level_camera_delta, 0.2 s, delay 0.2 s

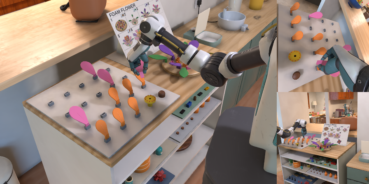R -1 653 1037, 21 98 5, -96 22 -15, 5, tips 15 33 124, 16 60 125, 7 45 63, -10 42 56, -22 41 51. Base. Camera 774, -1 59 81, 100 2 0

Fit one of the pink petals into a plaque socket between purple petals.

R557495556502536492495t500506498i500494498m500500500r500500500l500500500 B500500500
